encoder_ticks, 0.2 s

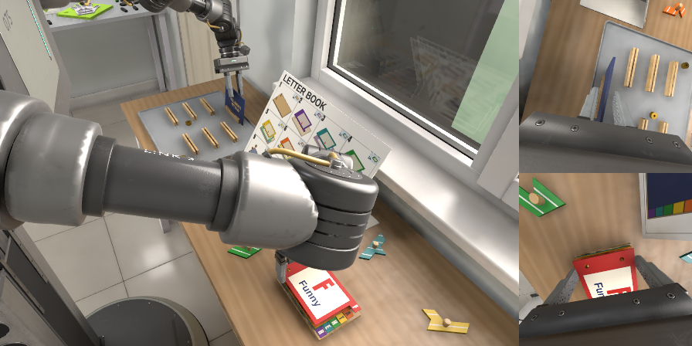R joints 73 19 -112 79 -61 -11 -129, 514 -175 42, 1 -1 -100, 99 17 1, 101. L joints 76 39 -137 32 -32 62 -147, 567 514 100, -2 -45 -89, -98 -17 10, 26. Torso joints 836. Base. Camera 271 -577 730, 25 70 -67, 94 -33 0
2880,2260,779,2951,1356,1917,582,101,2915,2496,490,2414,1683,2755,379,26,836,0,0,2048

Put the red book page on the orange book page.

2880,2260,778,2951,1357,1917,582,91,2912,2494,489,2409,1685,2758,380,26,836,0,0,2048
